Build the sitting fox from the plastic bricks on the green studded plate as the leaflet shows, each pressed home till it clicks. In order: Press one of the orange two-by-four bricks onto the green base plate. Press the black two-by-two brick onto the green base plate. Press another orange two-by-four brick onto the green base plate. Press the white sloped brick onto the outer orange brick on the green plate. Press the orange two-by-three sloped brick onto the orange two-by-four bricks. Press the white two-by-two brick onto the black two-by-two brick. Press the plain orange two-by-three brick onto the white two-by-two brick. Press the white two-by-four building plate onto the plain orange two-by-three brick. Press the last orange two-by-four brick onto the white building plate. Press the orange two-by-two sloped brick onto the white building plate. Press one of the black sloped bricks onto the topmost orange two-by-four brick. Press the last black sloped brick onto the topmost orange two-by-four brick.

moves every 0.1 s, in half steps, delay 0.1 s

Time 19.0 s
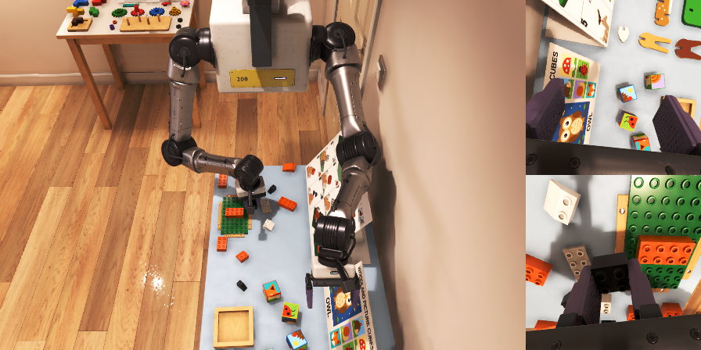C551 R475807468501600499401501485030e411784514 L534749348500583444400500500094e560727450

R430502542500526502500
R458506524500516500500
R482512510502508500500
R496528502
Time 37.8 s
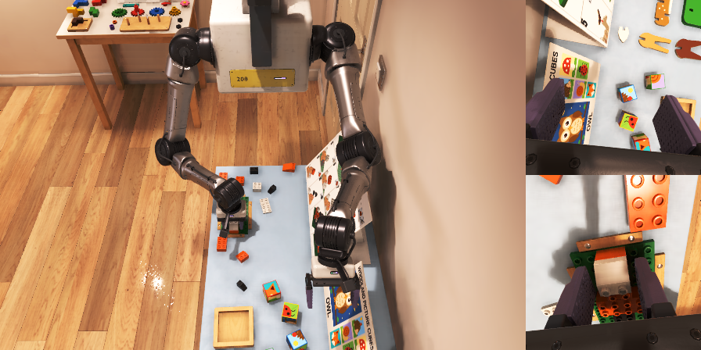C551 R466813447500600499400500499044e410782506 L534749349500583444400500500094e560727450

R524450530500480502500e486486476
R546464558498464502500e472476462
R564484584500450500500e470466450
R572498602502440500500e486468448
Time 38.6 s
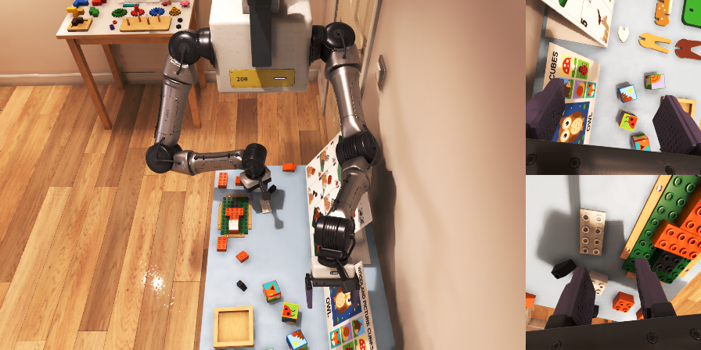C551 R490804480499600499423499436044e412773489 L534748348500583444400500500094e560727450

R582502612502434500500e588488458
R580508612502434500500e598498478
R576516610502436500500e598508500
R566532596502446500500e584512514
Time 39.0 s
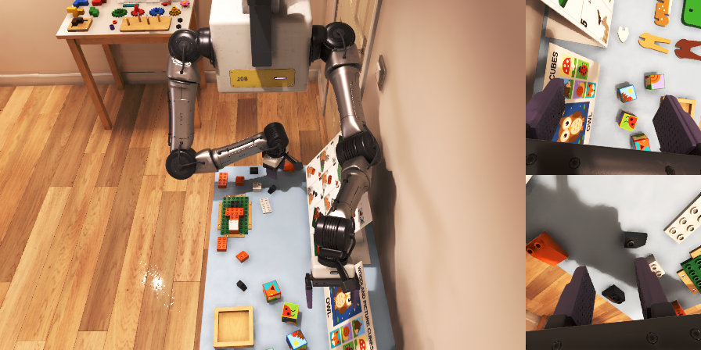C551 R507805504500600499462499408044e432773484 L534748348500583444400500500094e560727450

R552544572500460500500e564510518
R530540540500478498500
R512528518500490498500
R500516504
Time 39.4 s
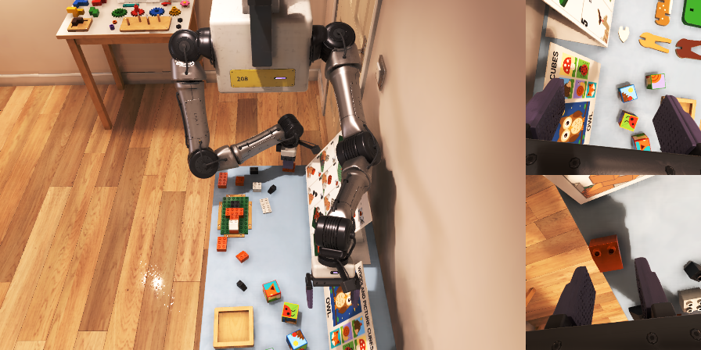C551 R516812517500600499485499401044e441775486 L534749349500583444400500500094e560726450

R500506500
hold
hold
hold
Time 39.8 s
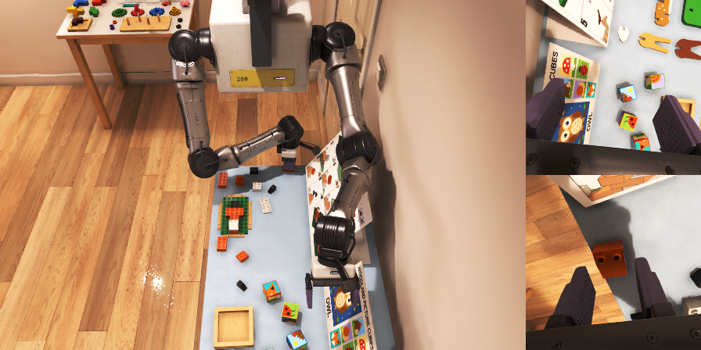C551 R516814517500600499487499401044e441775487 L534749348500583444400500500094e560726450

hold
R498512502
R496522504
R496528502
R498528500
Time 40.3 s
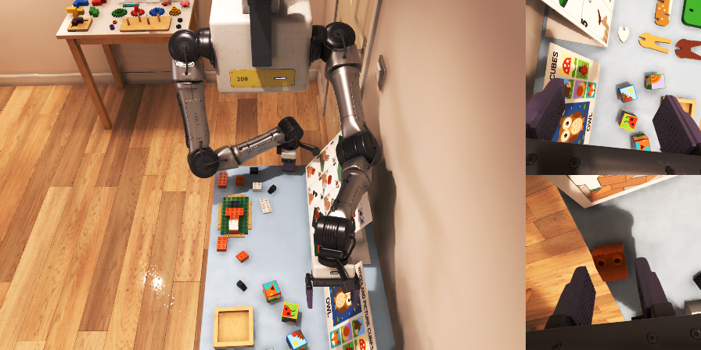C551 R516817518500600499487499401044e440776488 L534749348500583444400500500094e560727450

R500520500
R502510500
hold
hold
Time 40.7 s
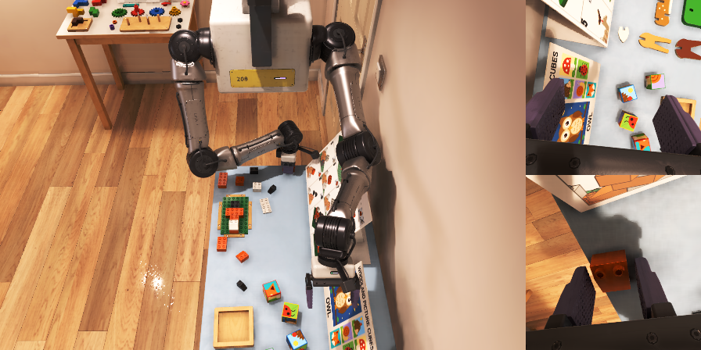C551 R516821518500600499487499401044e439776489 L534749348500583444400500500094e560727450

R500500500500500500460
R500500500500500500460
R500500500500500500460
hold
R500500500500500500465
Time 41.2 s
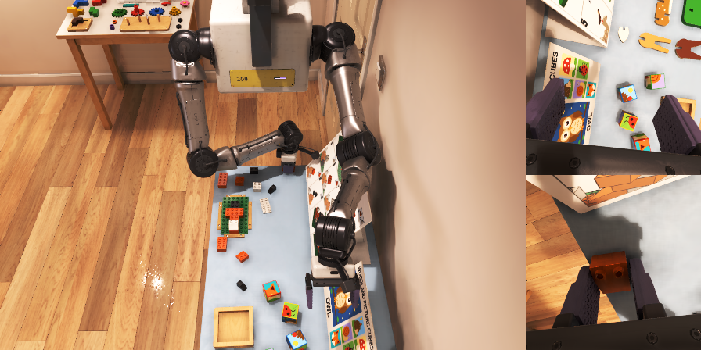C551 R516821518500600499487499401031e439776489 L534749348500583444400500500094e560727450

hold
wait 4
R488484488502488500500
R474468472502474500500
R450454446500454500500
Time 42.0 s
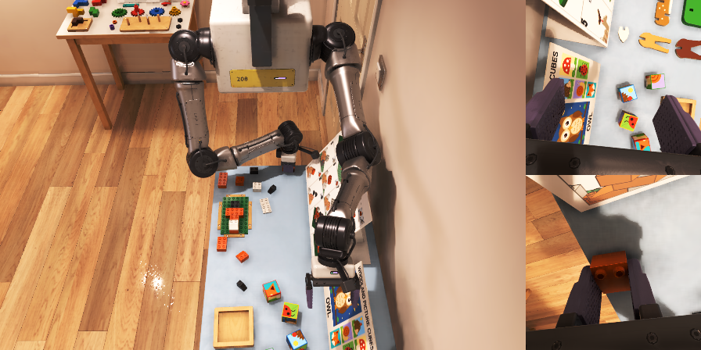C551 R514819516501600500493500400030e437774485 L534749349500583444400500500094e560727450

R430450424500434500500
R420464408500422502500
R416484400500416502500
R414496402500416500500
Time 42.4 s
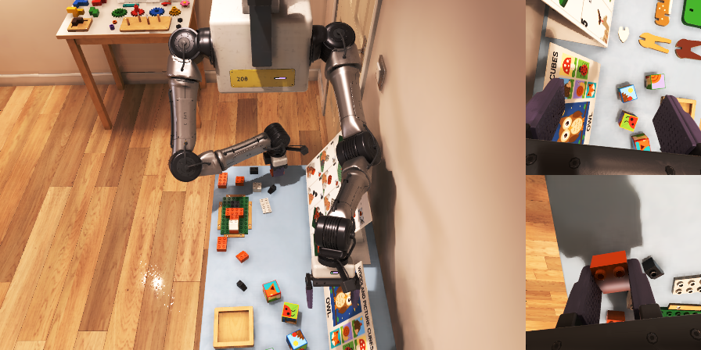C551 R499810500500600500541500409030e421756467 L534748348500583444400500500094e560727450

R414500404500416500500
R412500402500414500500
R412500402500416502500e426398468
R416502406500420502500
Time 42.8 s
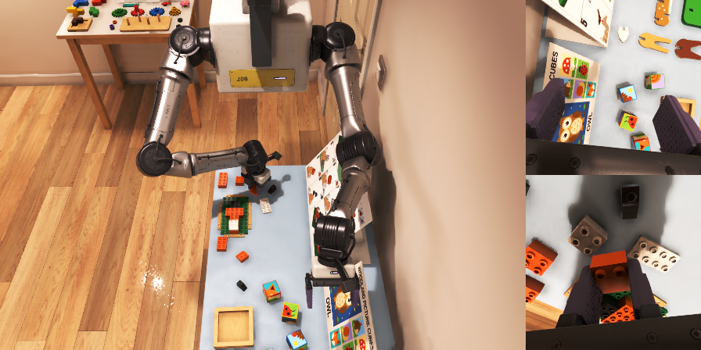C551 R480810479501600500587500451030e403735458 L534749348500583444400500500094e560727450

R424506414500426500500
R446508436500444500500
R468508460500464500500
R488506480500482500500
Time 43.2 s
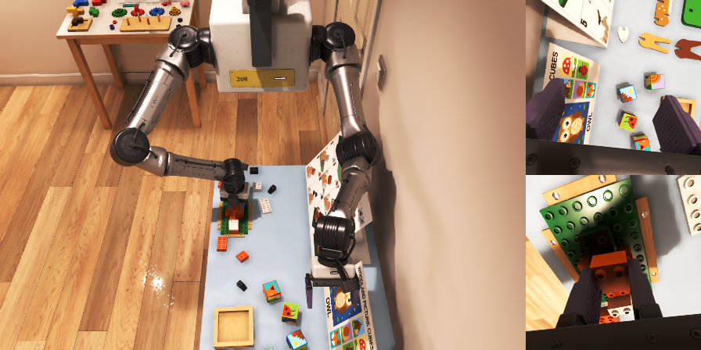C551 R466812463500600500600500496030e395724457 L533749348500583444400500500094e560727450

hold
hold
hold
R502504502
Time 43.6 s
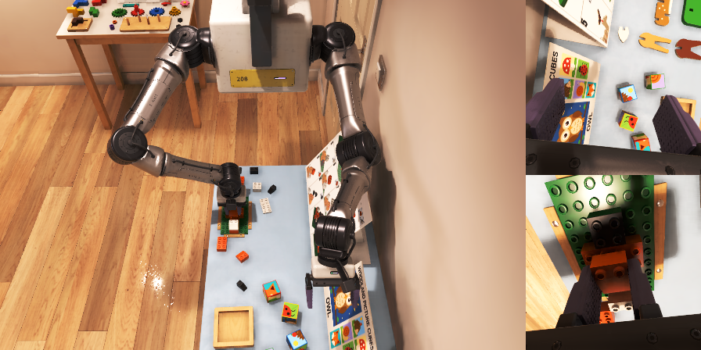C551 R465812461500600500600500501030e395723457 L534749348500583444400500500094e560727450

R502510500
R502510500
R500508500
hold
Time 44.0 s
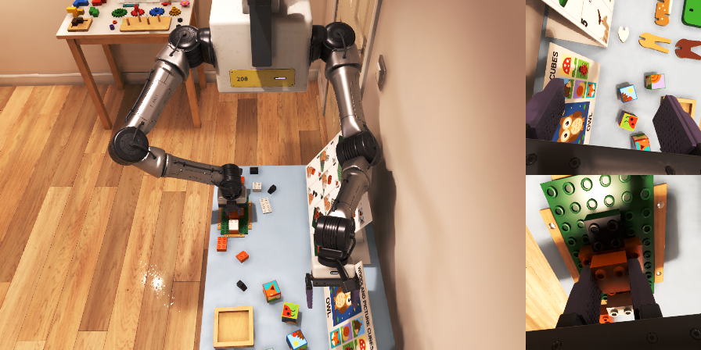C551 R465814461500600500600500501030e396724457 L534749348500583444400500500094e560726450

hold
R498512504
R498522506
R498522508
hold
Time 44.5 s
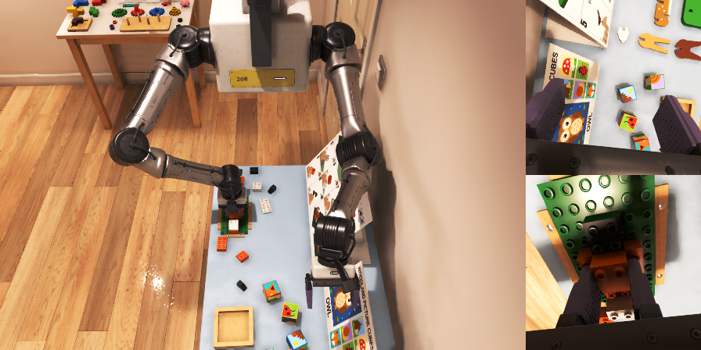C551 R465815461501600500600499501031e396725457 L533748348500583444400500500094e560726450

hold
R496508504
R496502500500500502515
R496500500500500502514
hold
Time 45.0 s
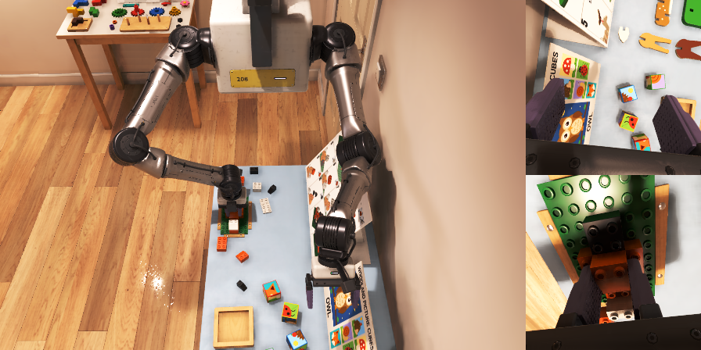C551 R465815461500600500600500501030e396725457 L534749348500583444400500500094e560727450

R496500500500500500500
hold
hold
hold
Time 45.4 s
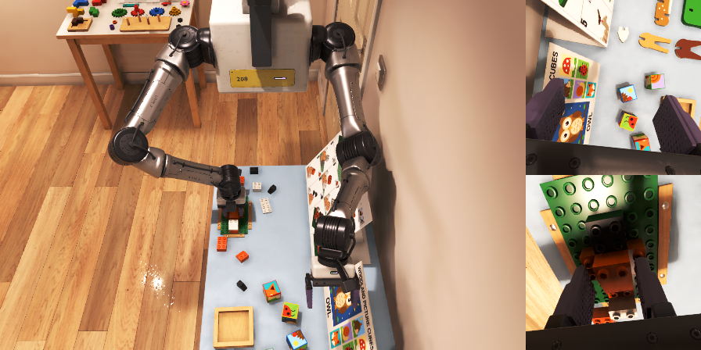C551 R464815461500600500600500501044e395725458 L534748348500583444400500500094e560726450

hold
hold
R500486500
R502470502
R506462510
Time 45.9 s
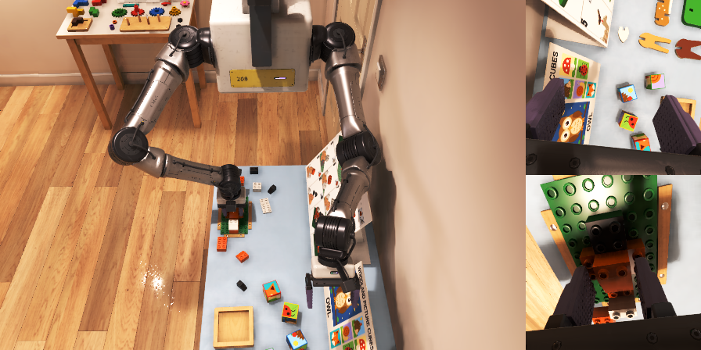C551 R465813461500600500600500501044e395723457 L534749349500583444400500500094e560726450

R514464524
R532476550500502500500
R548492572500506500500
R556504586502506500500
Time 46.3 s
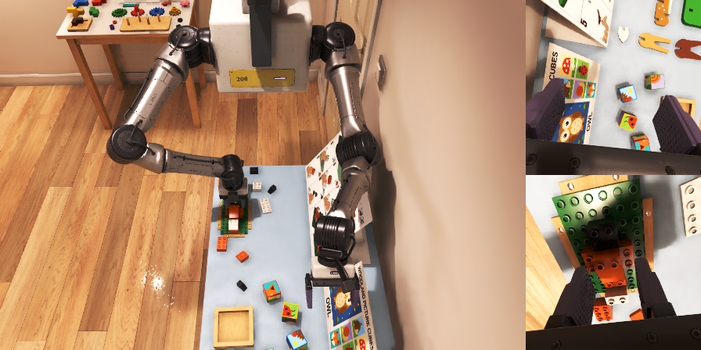C551 R469806469500600500600500500044e399725456 L533748348500583444400500500094e560726450

R558510590502506500500
R552524586500506500500
R546536580
R534536560500502500500
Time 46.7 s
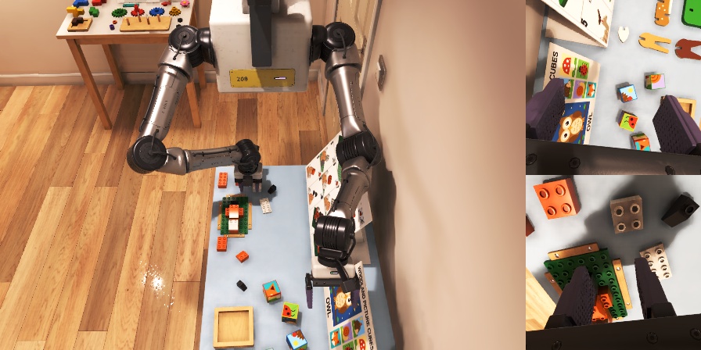C551 R481810487500600500600500496044e412738457 L534748348500583444400500500094e560726450

R522528540500502500500
R508514518
R502504506
hold
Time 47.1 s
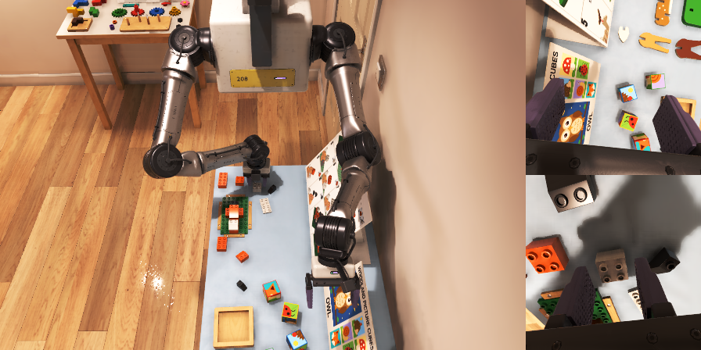C551 R485815495500600500600500494044e417743459 L534749349500583444400500500094e560726450

hold
R498510500
R496520502
R496524502500498500500
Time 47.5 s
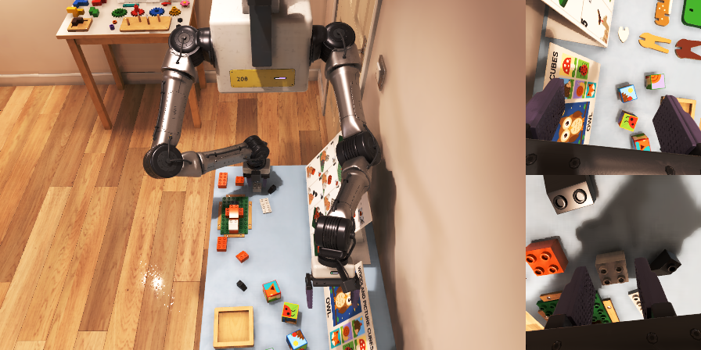C551 R485817495500600500600500495044e416744459 L534749348500583444400500500094e560726450

R498524502
R500518500
R500510500
R500504500
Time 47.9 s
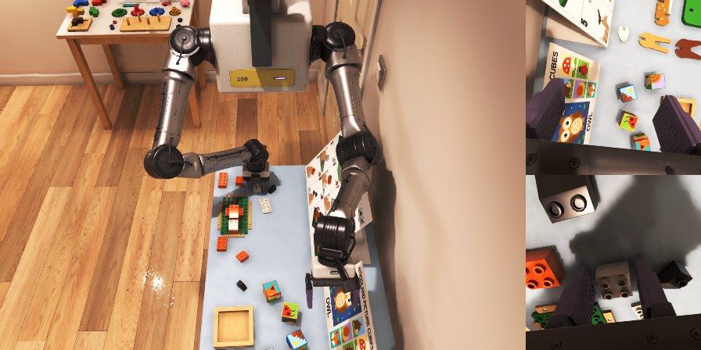C551 R485821495500600500600500495044e417746460 L534749349500583444400500500094e560727450

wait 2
R500500500500500500460
R500500500500500500460
R500500500500500500460
R500500500500500500460
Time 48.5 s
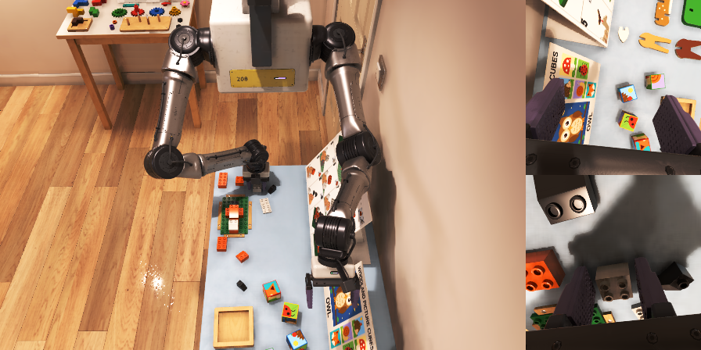C551 R485821495500600500600500495043e417746460 L534749348500583444400500500094e560726450

R500500500500500500466
hold
hold
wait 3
R490486490e492482490
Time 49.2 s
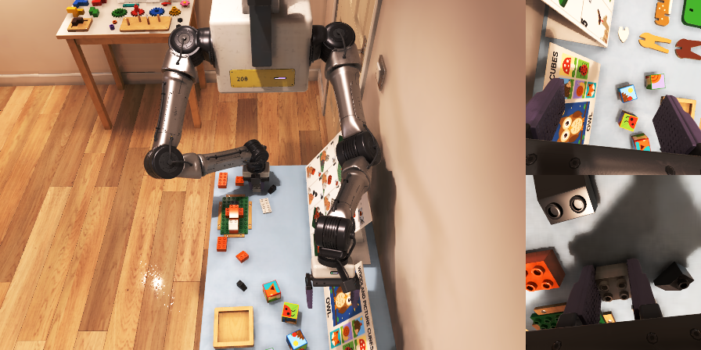C551 R485821495500600500600500495030e417746460 L534749348500583444400500500094e560726450

R476468476
R458448454500496500500
R444440436500494500500
R436460426500494500500
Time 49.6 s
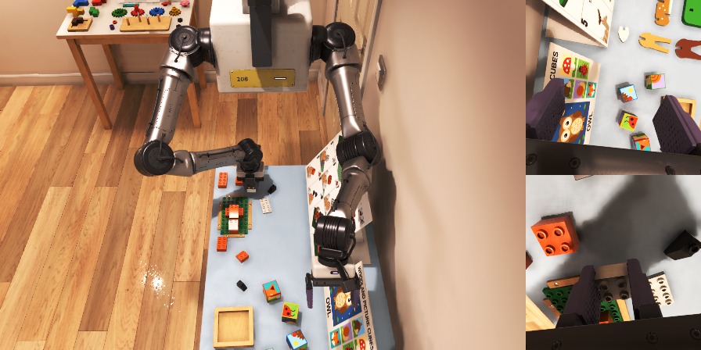C551 R477811486500600500600500498030e407734456 L534748348500583444400500500094e560727450

R436490428502494500500
R450510446
R468516468500498500500
R486512486
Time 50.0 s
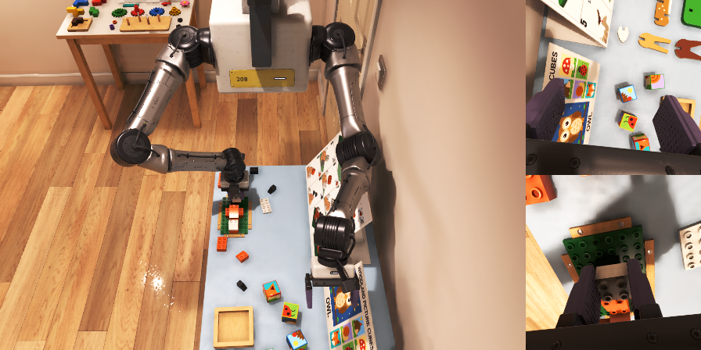C551 R466811475501600501600499501030e396726458 L534749348500583444400500500094e560727450

R496504496
hold
hold
R500504494
R498510488500498500500
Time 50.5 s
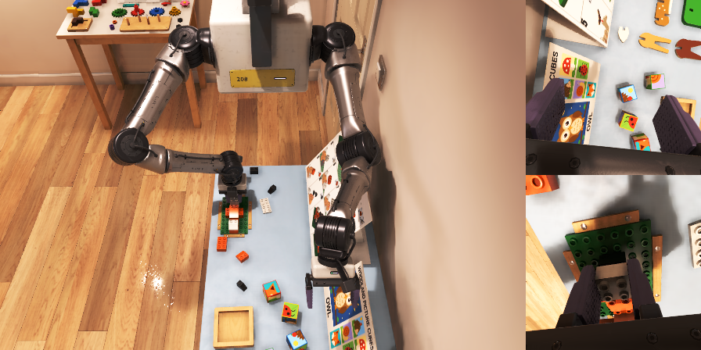C551 R465812474501600501600499501030e395726458 L534749349500583444400500500094e560727450

R498510490
R500508496
hold
hold
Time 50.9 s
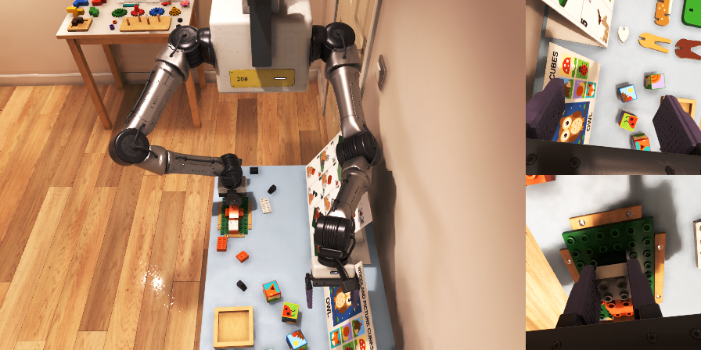C551 R465814473501600501600499502030e395726458 L534749349500583444400500500094e560727450

hold
R500510502
R498518506
hold
hold
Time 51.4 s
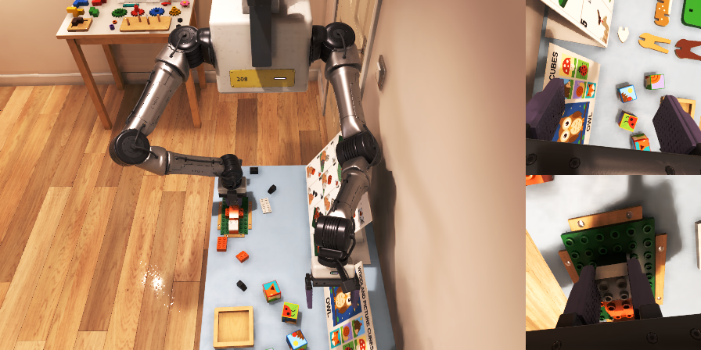C551 R465815473501600500600499502030e396727458 L534748348500583444400500500094e560727450

hold
R500508504
R500502504500500502514
hold
R500502502
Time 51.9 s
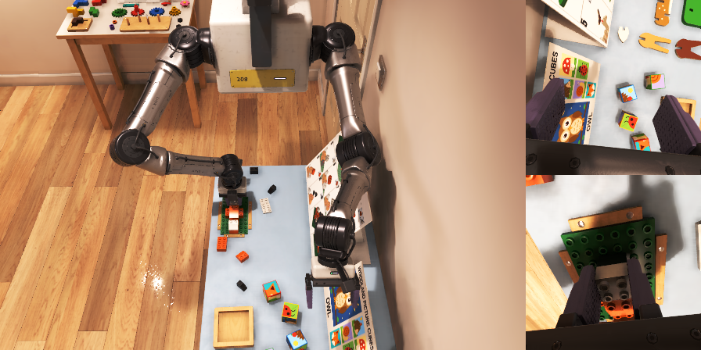C551 R465815473500600500600500502030e396727458 L534749348500583444400500500094e560727450

hold
hold
hold
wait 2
R500486500
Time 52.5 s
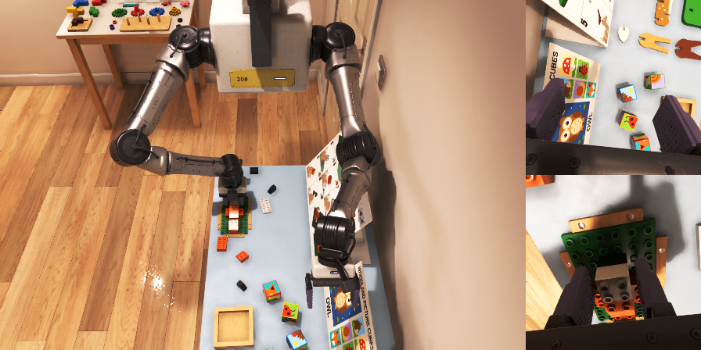C551 R465815473500600500600500502044e396727458 L534748348500583444400500500094e560727450

R500470498
R498462484
R492464466
R484478434
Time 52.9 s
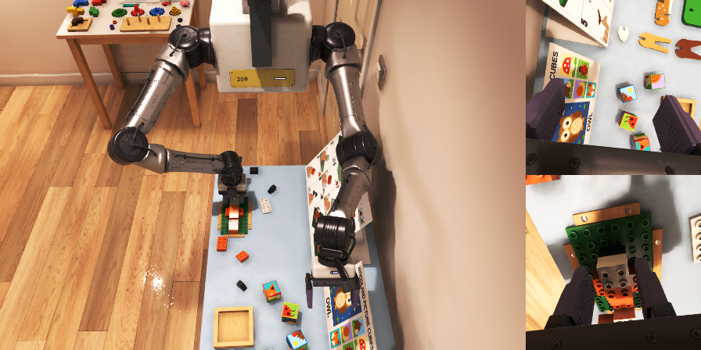C551 R465809471500600500600500502044e394722457 L534749349500583444400500500094e560727450

R478492406502502500500
R476498388
R476500384
R478502392498502500500
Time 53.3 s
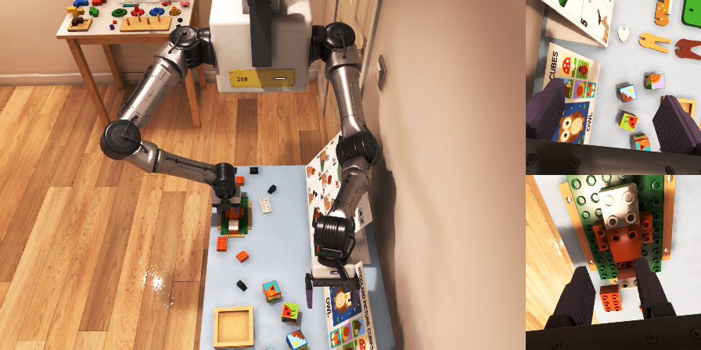C551 R460807450500600501600500501044e392715456 L534749348500583444400500500094e560727450

R482506408e508490494
R490520436e514502494
R494534464e518520496
R498536488e512522500
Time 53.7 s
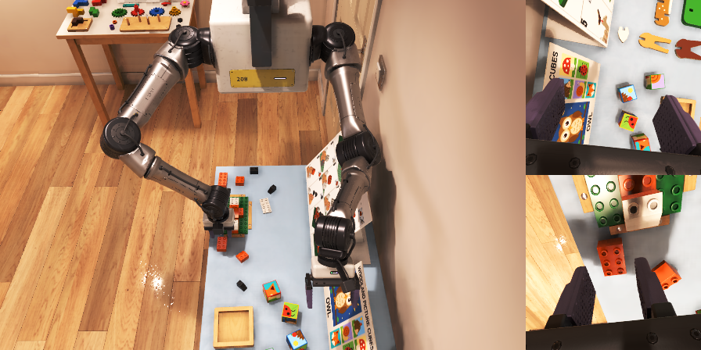C551 R456810433500600501600500500044e395716455 L534748348500583444400500500094e560727450

R498526498e508516500
R498514500
hold
hold
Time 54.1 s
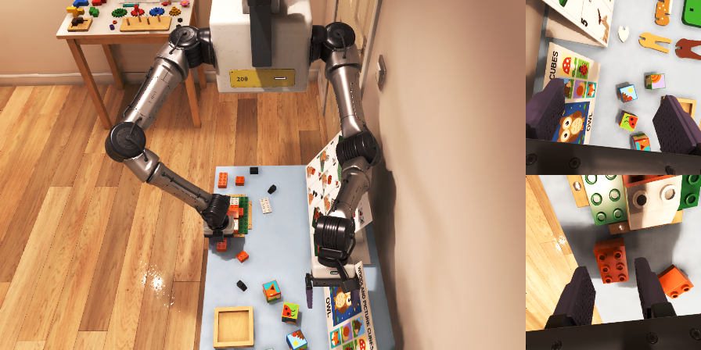C551 R456814432500600500600500500044e396718455 L534749349500583444400500500094e560727450

hold
R500512502500502500500
R500522502500504500500
R500526502
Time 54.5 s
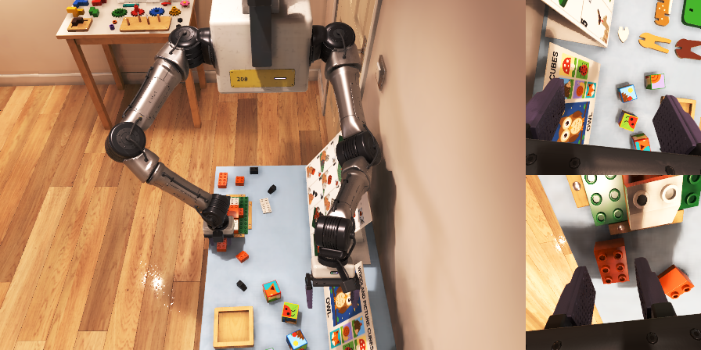C551 R456816432500600500600500499044e396720455 L534748348500583444400500500094e560727450

R498526500
R498518500
R500510500
hold
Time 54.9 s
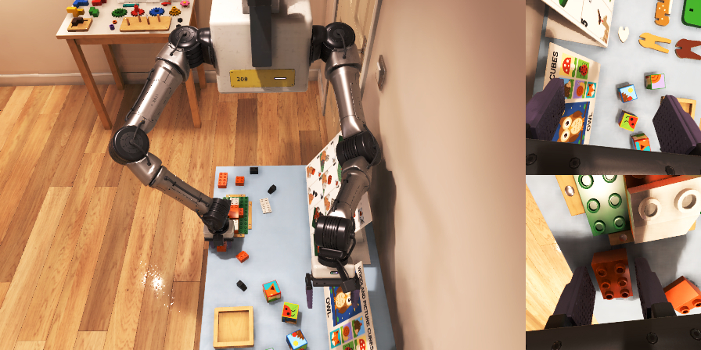C551 R455820432500600500600500498044e397722456 L534749348500583444400500500094e560727450

hold
R500500500500502500460
R500500500500502500460
R500500500500500500460
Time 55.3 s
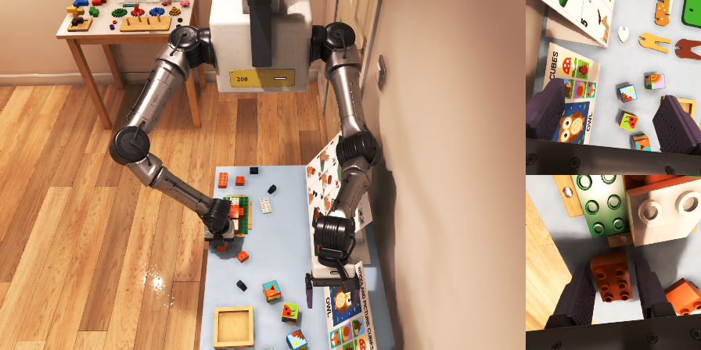C551 R456821432500600500600500498044e397723456 L534749348500583444400500500094e560727450

hold
R500500500500500500460
hold
hold
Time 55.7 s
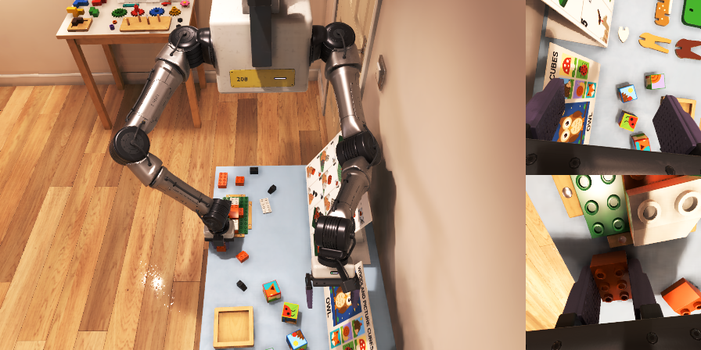C551 R456821432500600500600500498031e397723456 L534749348500583444400500500094e560727450

hold
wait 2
R500486500
R500468502
R500442504
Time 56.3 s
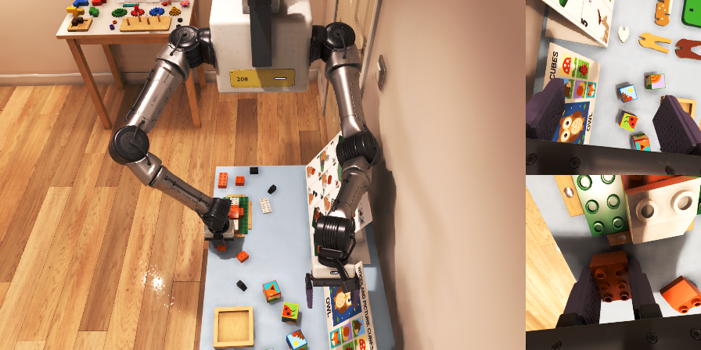C551 R456818433500600500600500498030e396721456 L534749349500583444400500500094e560727450

R502426512e478450498
R508432536500498498500e478454500
R514454562
R522478592502498500500
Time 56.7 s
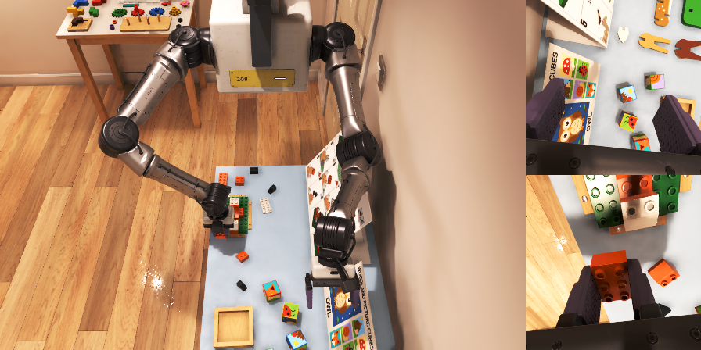C551 R457805438501600500600499498030e392713456 L534748348500583444400500500094e560727450

R528496610502496502500
R530508614
R526514602500496500500
R520518576
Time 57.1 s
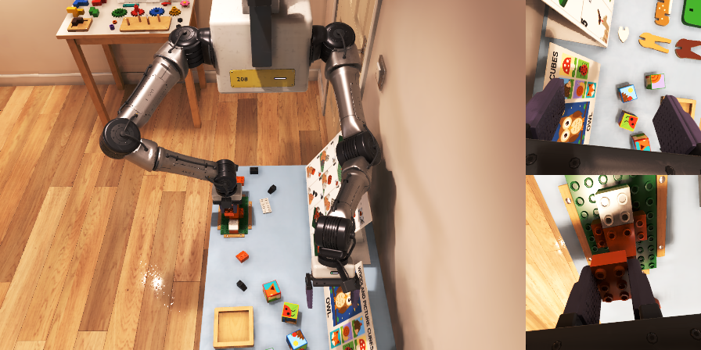C551 R463805463500600500600500501030e393717456 L534749349500583444400500500094e560727450

R514518548
R506510522
hold
hold
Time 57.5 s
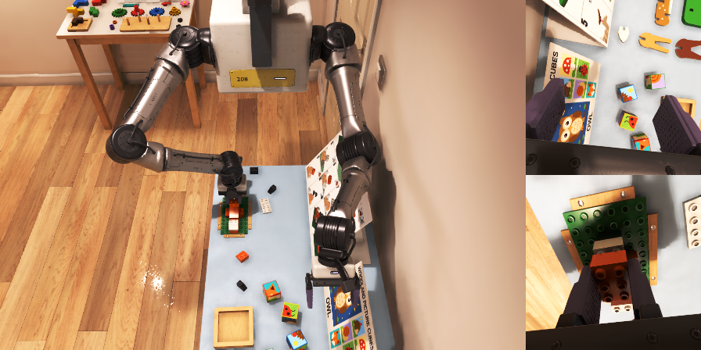C551 R465807469500600500600500501030e395721456 L534749348500583444400500500094e560727450

hold
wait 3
R500500498
hold
hold
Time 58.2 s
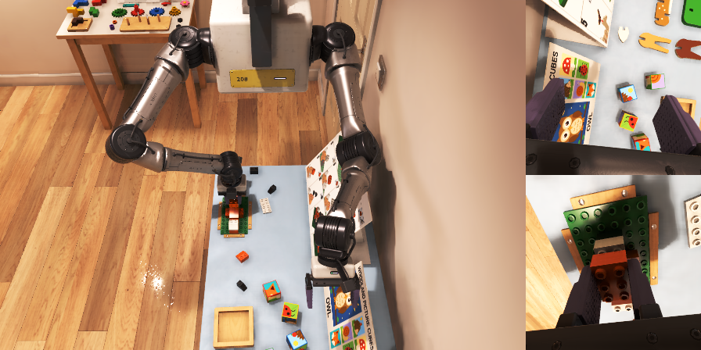C551 R465807469500600500600500501030e395721456 L534749348500583444400500500094e560727450

hold
R500506502
R500510504
R498510504
R498506502
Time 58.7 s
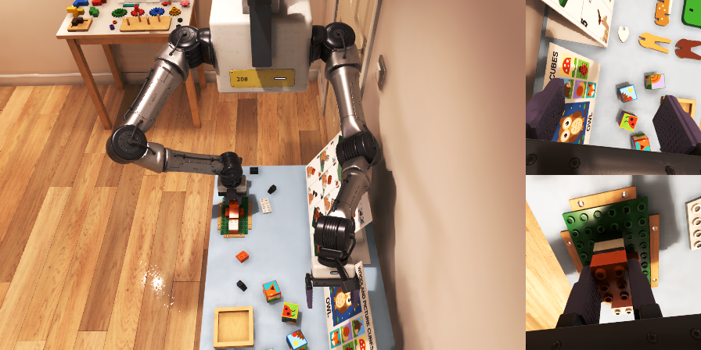C551 R465809469500600500600500501030e395722457 L534749349500583444400500500094e560727450

hold
R500502502
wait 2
R498512504
R498520506
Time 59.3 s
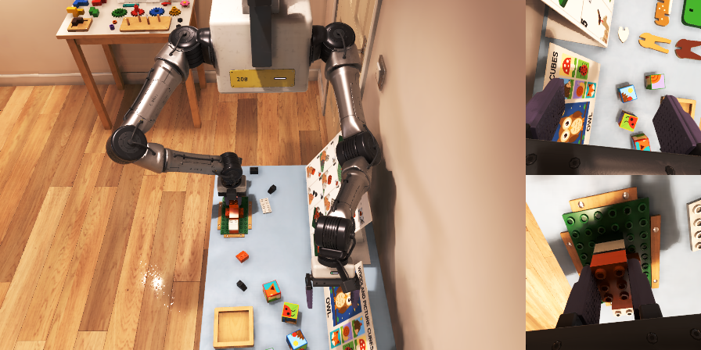C551 R465809469500600500600500502030e395722457 L534748348500583444400500500094e560727450

R498520508
R498516508502498500500
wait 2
R500508504
R500502500502500500514
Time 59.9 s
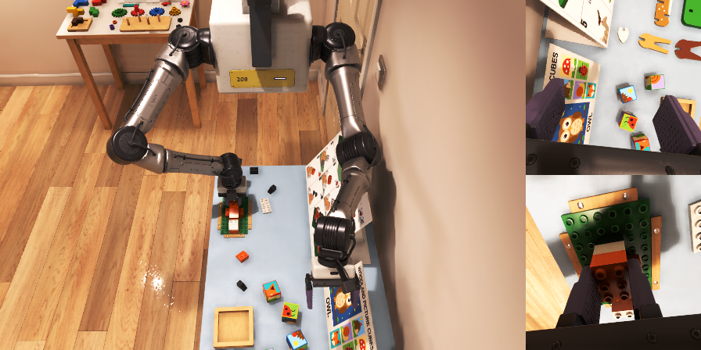C551 R465810469500600500600500502030e395723457 L534748348500583444400500500094e560727450

R500500500
hold
hold
hold
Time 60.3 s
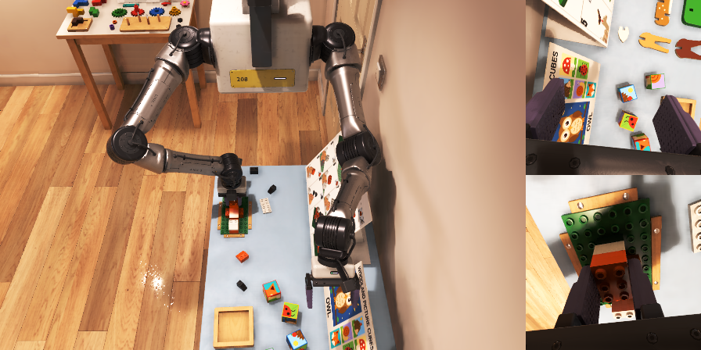C551 R465810469500600501600500502041e395723457 L534749348500583444400500500094e560727450

hold
hold
hold
R502486498
R504470500
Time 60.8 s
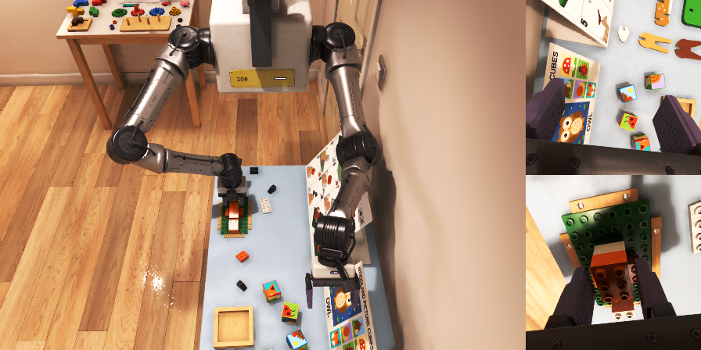C551 R465810469500600501600500502044e395723457 L534748348500583444400500500094e560727450

R510454502500496500500
R522450502500494500500e518466484
R544470504500490500500
R562500504500488500500
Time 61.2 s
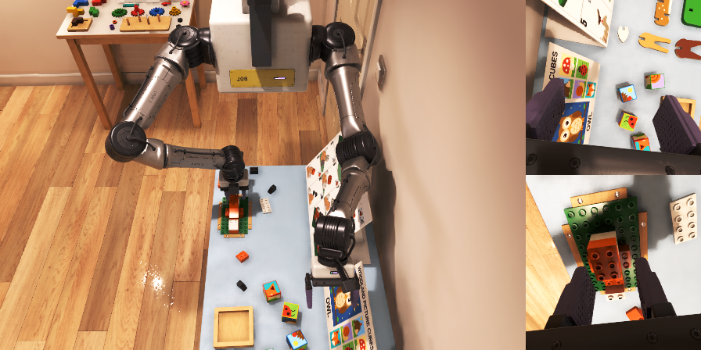C551 R468800470500600501600500505044e396717455 L533748349500583444400500500094e560726450

R572532508500486500500
R572550510500484500500
R570562510500484500500
R564562506500486500500
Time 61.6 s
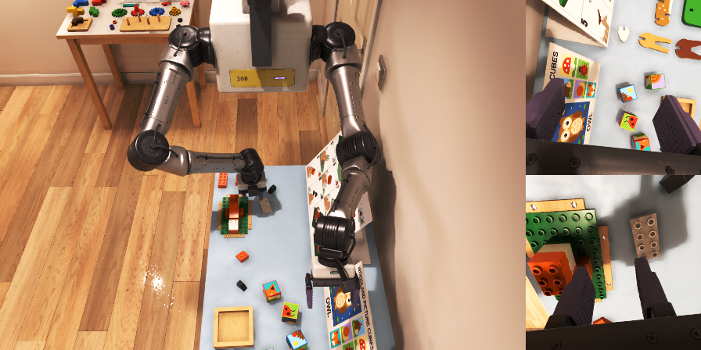C551 R484808471500600501599500516044e412722451 L534749348500583444400500500094e560726450

R548548504500490500500
R530530504500492498500
R512514502
hold
